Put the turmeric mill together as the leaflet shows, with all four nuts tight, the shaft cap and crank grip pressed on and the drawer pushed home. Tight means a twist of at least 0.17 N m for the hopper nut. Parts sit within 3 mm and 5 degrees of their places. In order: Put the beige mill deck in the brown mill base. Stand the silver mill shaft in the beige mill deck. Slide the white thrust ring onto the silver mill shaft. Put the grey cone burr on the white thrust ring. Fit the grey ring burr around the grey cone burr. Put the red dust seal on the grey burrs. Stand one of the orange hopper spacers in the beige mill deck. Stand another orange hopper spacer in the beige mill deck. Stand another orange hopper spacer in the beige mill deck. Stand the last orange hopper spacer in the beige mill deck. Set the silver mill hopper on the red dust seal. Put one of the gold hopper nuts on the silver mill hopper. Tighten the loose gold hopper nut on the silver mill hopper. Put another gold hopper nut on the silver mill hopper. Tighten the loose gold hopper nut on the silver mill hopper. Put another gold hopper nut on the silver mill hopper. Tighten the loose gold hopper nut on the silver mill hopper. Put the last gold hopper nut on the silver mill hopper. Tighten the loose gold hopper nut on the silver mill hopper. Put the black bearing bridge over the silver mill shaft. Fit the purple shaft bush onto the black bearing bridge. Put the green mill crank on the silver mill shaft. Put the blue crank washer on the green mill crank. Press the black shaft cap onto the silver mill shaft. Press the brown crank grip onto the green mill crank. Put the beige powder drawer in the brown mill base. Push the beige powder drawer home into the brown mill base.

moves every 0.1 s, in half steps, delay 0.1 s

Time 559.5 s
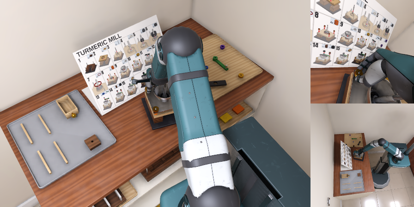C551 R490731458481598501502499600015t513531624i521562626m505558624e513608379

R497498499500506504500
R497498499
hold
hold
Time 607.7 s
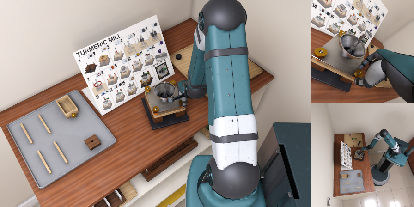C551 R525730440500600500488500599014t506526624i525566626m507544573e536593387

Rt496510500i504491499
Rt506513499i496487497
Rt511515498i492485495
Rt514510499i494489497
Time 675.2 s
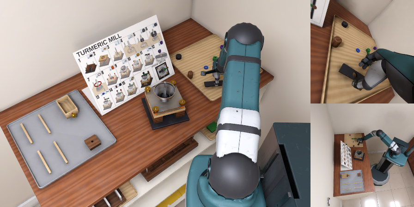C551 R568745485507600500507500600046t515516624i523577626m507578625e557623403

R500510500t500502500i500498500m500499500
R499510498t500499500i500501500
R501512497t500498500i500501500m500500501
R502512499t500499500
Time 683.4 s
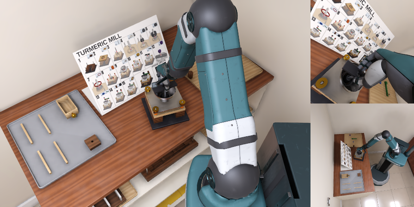C551 R507717449506600502467500594024t516524624i523563625m506565625e528588380

R499512498t500509499m500498500
R500510500
hold
hold
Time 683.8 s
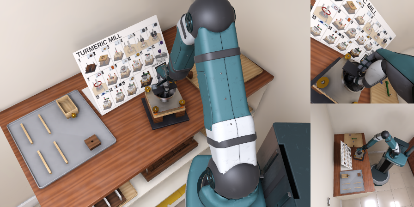C551 R507719449506600502467500594024t515525625i523563625m506566625e528589381

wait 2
R500500500
R500502500
R500502500
R500502500
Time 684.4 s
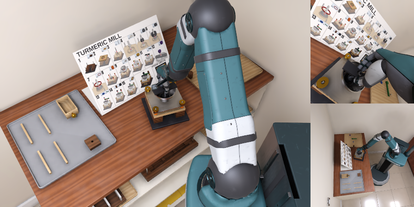C551 R507719449506600502467500594024t515525625i523563625m506566625e528589381

R500502500
R500502500
R500502500
R500504500
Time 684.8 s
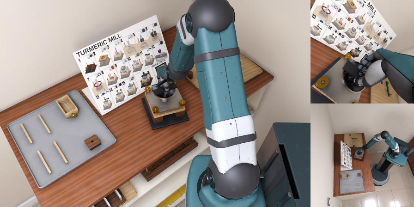C551 R507719450506600502467500594024t515525625i523563625m506566625e528589382

hold
R500502500
R500502500
hold
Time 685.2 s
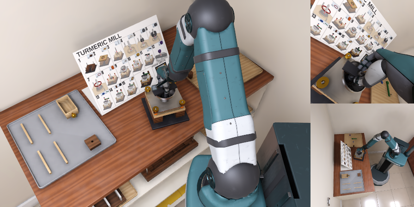C551 R507720450506600502467500594024t515525625i523563625m506566625e528590382

R500502500
R500504500
hold
R500500500
hold
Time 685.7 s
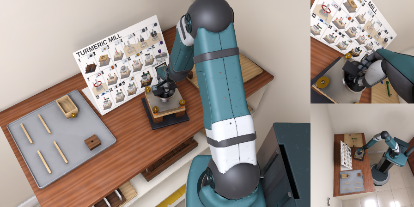C551 R507720450506600502467500594024t515525625i523563625m506566625e528590382

R500500500
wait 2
Ri500496499m500496498
hold
R499500498498502501500
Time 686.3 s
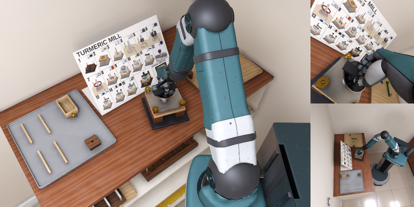C551 R507720450506600502467500594024t515525625i524563625m506565625e528590382

R501502497499504503500
R502502499500506504500
R503502501498508505500
R503502501497510508500
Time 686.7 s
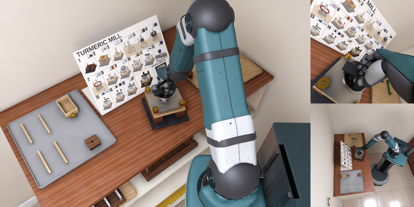C551 R507720449503600501470500595024t515525625i524563625m507565625e528590382

R503502501497512508500
R502502499497512508500
R502502499499510507500
R503502501499510507500
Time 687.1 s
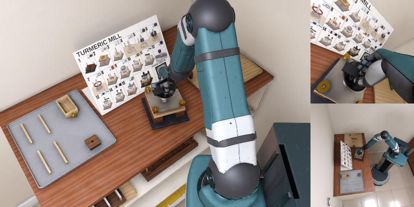C551 R507720449498600499478500598024t514525625i524563625m507566625e528590382

R503502501498508505500
hold
R500502500
hold
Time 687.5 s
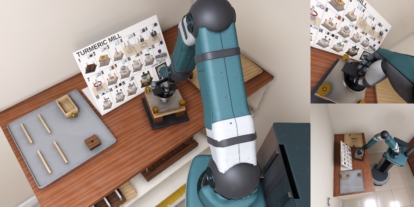C551 R507720450495600499482500598024t514525625i524563625m507566625e528590382

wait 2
R500502500501504502500t502509498m500497500
R502502499501508506500
R502502499501508506500
hold
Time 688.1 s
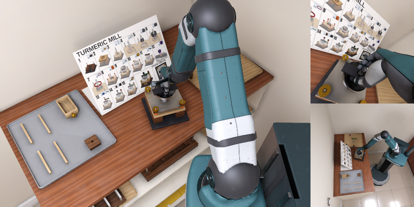C551 R507720449492600499486500599024t514526624i524563625m507567626e529590382

Rt503508498i499495499m499495498
hold
hold
Rt501504499i499497499m500498499
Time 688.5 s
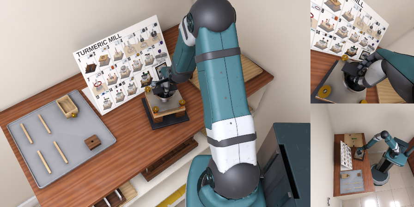C551 R507720449492600499487499599024t515525624i524563625m506566625e529590383

Rt499500500i501500500m501501501
Rt499498500i500502500m501503501
Rt499496500i500505500m500505500
Rt500494500i500510500m500507500
Ri500509500
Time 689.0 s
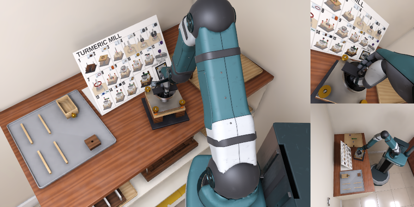C551 R507721449492600499487499599031t514522624i524566625m507569625e529590383

Rt501498500
Ri500502500
R500498500i500501500m499501500
R500496500
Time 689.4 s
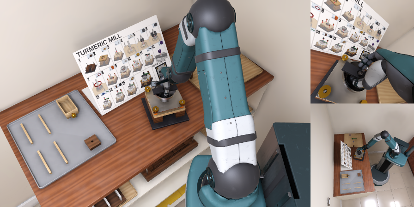C551 R507721450492600500487499599040t515519624i524574625m507574626e529590383

R500488500
R500476500
R500464500
R500452500
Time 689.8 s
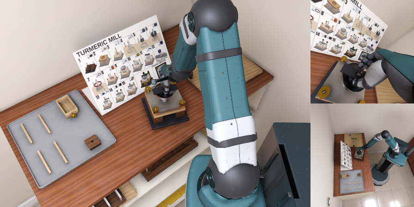C551 R507716450492600500487499599040t515519624i524574625m506575626e529587380

R500448500499498498500
R500450500500496496500
R504456498500494496500
R513464498502496495500
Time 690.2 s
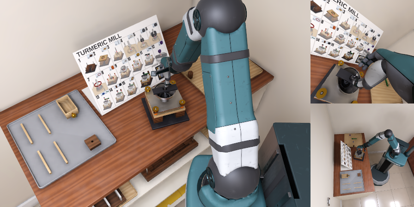C551 R508705449494600500484499599040t515519624i524574625m506575626e531581372

R515476499502496495500
hold
hold
R500500500
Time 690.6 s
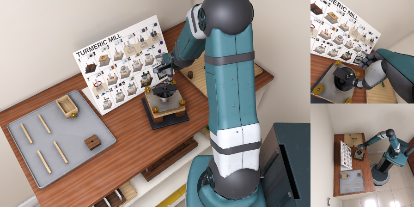C551 R510702449496600500482499598040t515519624i524574625m506575626e532580370

hold
B500500503
B500500511
B500500524
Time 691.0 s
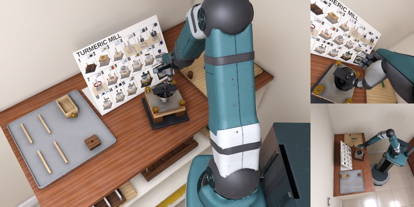C551 R508702449496600500481499598040t515519624i524574625m506575626e532579370

B500500537
R499500498 B500500548
B500500558
R497500499 B500500566
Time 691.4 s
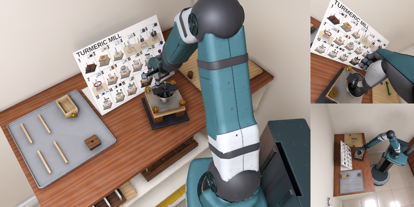C551 R492702441496600500468499595040t515519624i524574625m506575626e526579366

B500500572
B500500576
B500500578
B500500578
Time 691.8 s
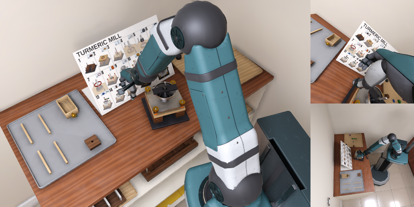C551 R467702423496600499448499585040t515519624i524574625m506575626e517579358

B500500575
B500500571
B500500564
B500500556
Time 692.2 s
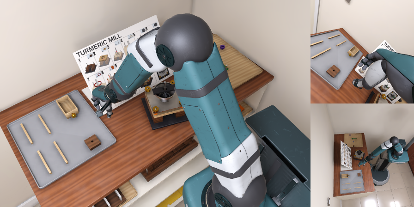C551 R448702402497600498431499572040t515519624i524574625m506575626e511579348

R500500500 B500500546
B500500535
B500500523
R501500502
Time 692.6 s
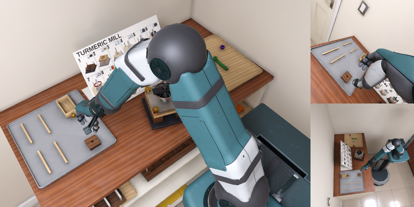C551 R440702389497600498424499564040t515519624i524574625m506575626e508579343

B494500502
B483500499
B469500499
B457500499
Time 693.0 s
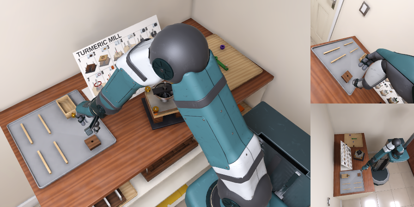C551 R445703393497600498423499564040t515519624i524574625m506575626e514580347

B447500500
B441500500
B437500500
B436500499
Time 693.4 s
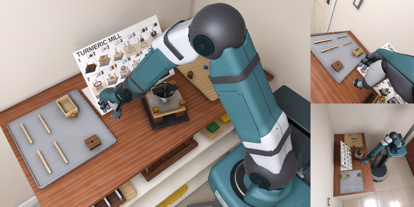C551 R464702409497600498423499564040t515519624i524574625m506575626e533580363

B439500499
B445500500
B453500500
B464500500
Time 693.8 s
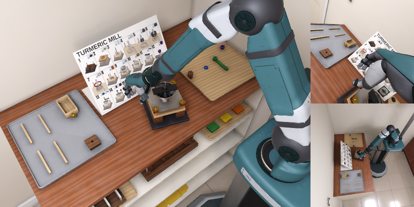C551 R483702424497600498423499564040t515519624i524574625m506575626e551580378

B477500500
B490500499
B498500492
B501500479
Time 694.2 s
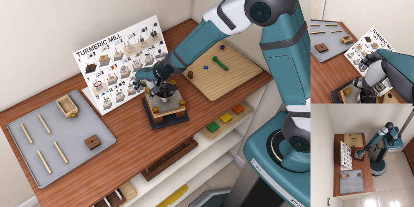C551 R488702429497600498424499565040t515519624i524574625m506575626e556580382

R501500502 B501500464
B500500451
R502500504 B500500440
R501500502500502500500 B500500432
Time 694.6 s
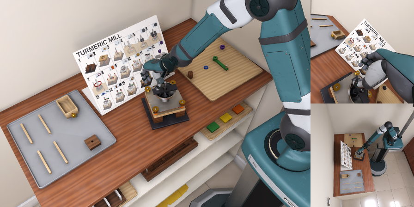C551 R499702444497600498433499575040t515519624i524574625m506575626e559580388

B500500427
B500500426
B500500429
R500500500500500500500 B500500435
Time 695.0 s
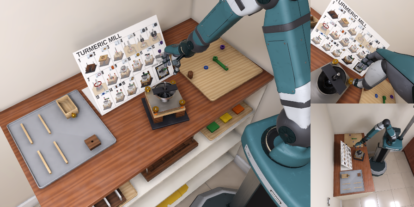C551 R519702465496600499452499587040t515519624i524574625m506575626e566580398

B500500444
R499500498 B500500456
B500500470
B500500485
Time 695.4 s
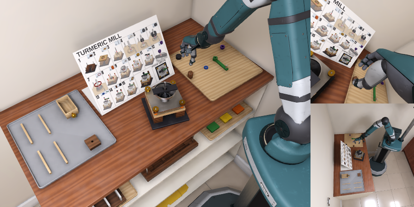C551 R533702476496600499464499593040t515519624i524574625m506575626e571580403

R497500499
hold
R500500500
hold
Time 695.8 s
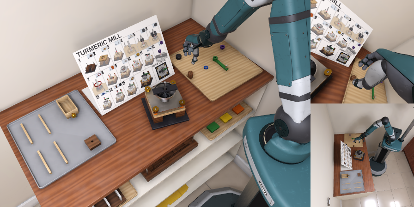C551 R534702476496600499465499594040t515519624i524574625m506575626e571580403

hold
R505502506
R512506514500502500500
R520510528499504498500
R530514539501506497500
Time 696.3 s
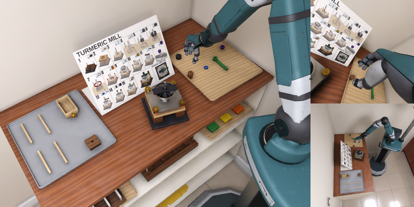C551 R536704479497600499466500594040t515519624i524574625m506575626e572581405

R541518551501508497500
R548522561501510497500
R552524570501510497500
R556526573503510496500
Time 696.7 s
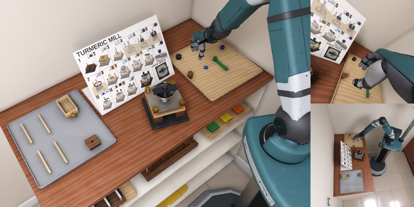C551 R545708492499600500472500596040t515519624i524574625m506575626e574586413

R559526574503510496500
R561524573500508496500
R560526571500508496500
R560528571503508496500
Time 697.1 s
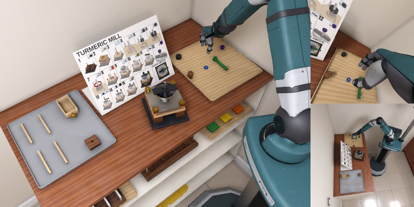C551 R557714507501600499479501598040t515519624i524574625m506575626e578595423

R558530572503508496500
R555534571501506497500
R552538570503506496500
R550542569503504496500
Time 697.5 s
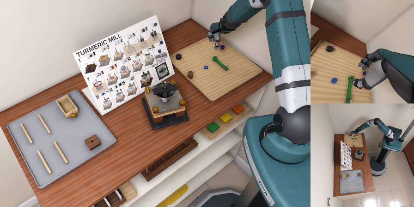C551 R569721522504600500484501599040t515519624i524574625m506575626e582606432

R547542568503504496500
R547544568501504497500i500499500m500499500
R544544567501504497500
R540544563503504496500
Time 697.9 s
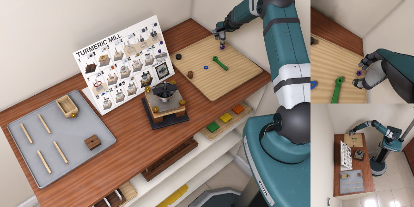C551 R579730537506600500487501599040t515519624i524574625m506574626e586623440

R533542553
R527538545
R518532536502502499500
R511530526
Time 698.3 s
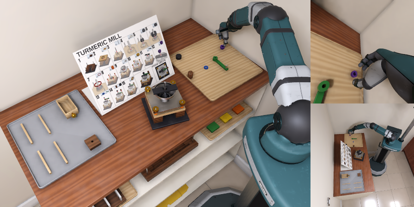C551 R584739547507600500488501599039t515519624i524574625m506574626e589639444

R506522517
R504514509
hold
hold
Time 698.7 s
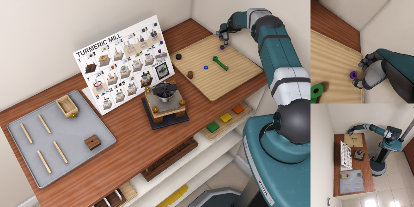C551 R586742549508600500489501599039t515519624i524574625m506574626e589645444

hold
R498502501t500501500
R499508503
R501510502
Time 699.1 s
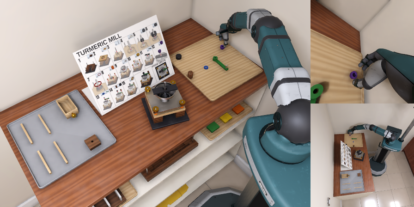C551 R585743550508600501489500599039t515520624i524574625m506574626e589646445

R501510502t500501500i500499500m500499500
R501510502t500503500i500498500m500498500
R500512500t500501500i500499500m500499500
R500512500
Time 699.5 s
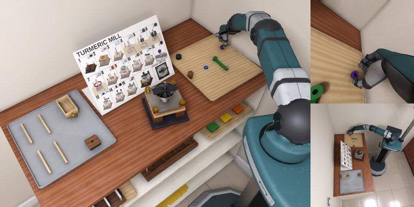C551 R586745550508600500489500599036t515522624i524572625m506572626e589649445

R500512500
R500512500
R500512500
R500510500
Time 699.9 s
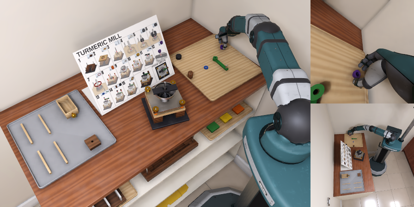C551 R586748550508600500489500599036t515521624i524572625m506572626e589652445

R500510500
R500510500
R500508500
R500504500
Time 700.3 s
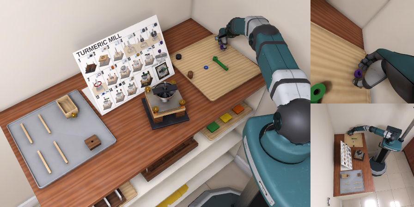C551 R586750550508600500489500599036t515521624i524572625m506572626e589654445

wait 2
Rt500503500i500497500m500497500
Ri500498500m500498500
Rt500504500i500495500m500495500
Rt500504500i500495500m500494500
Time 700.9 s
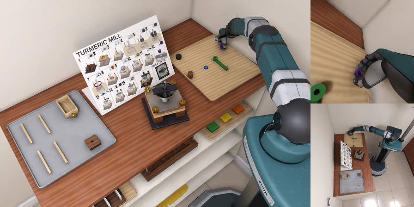C551 R586750550508600501489500599031t515524624i524570625m506570626e589654445

R499500498t500504500i500495500
Rt500504500i500494500m500494500
Rt500504500i500495500m500494500
Rt500504500i500494500m500494500
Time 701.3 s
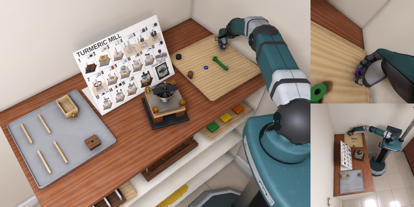C551 R585750550508600501489500599020t516528624i524563626m506563626e589654445

Rt500499500i500496500m500494500
Rt500503499i499498499m500499499
Rt500508498i499497499m500498498
Rt501511498i499498499
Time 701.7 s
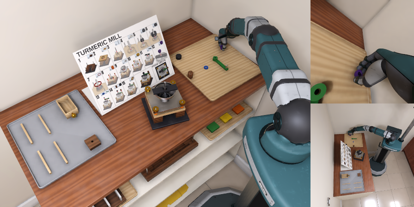C551 R585750550508600501489500599018t515527624i524561625m506560626e589654445

Ri500496499m500497498
Rm500496498
Rt500508498
hold
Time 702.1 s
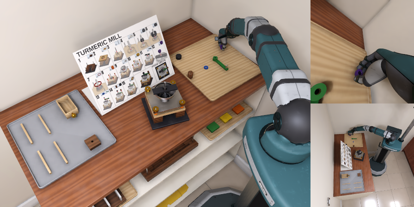C551 R585750550508600501489500599017t516529624i525561626m506561625e589654445

hold
R500492500
R501482497
R500468496
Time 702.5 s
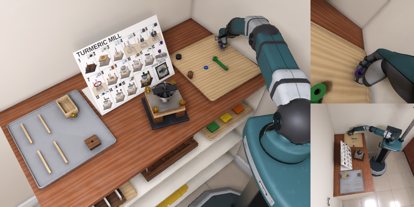C551 R585748550508600501489500599017t515529624i525561626m506561625e589652445

R496458491
R488450479
R476446465500496500500
R464444451500494500500
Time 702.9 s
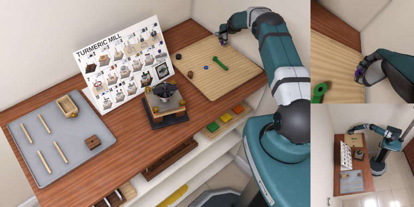C551 R583738546507600501488500599017t515529624i525561626m506561625e588637443

R456444439500494500500
R455446435500492500500
R453448436498492501500
R453448436497492499500
